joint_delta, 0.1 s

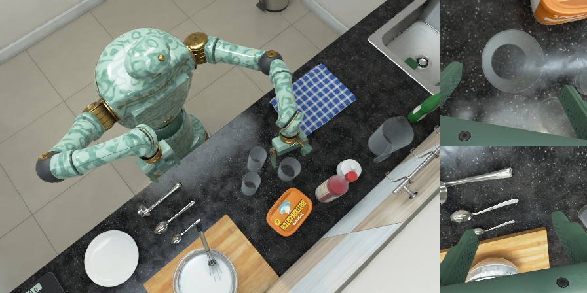R joints 155 42 -101 108 -97 112 -152, 467 -171 223, 25 5 -97, -1 100 5, 83. L joints 119 32 -82 70 121 -106 -125, 693 210 129, 36 -11 -93, -28 -96 1, 110. Torso joints 189. Camera 807 -209 1280, -26 21 -94, 64 77 -1

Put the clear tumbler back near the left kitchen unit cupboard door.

L476500534471511497382497
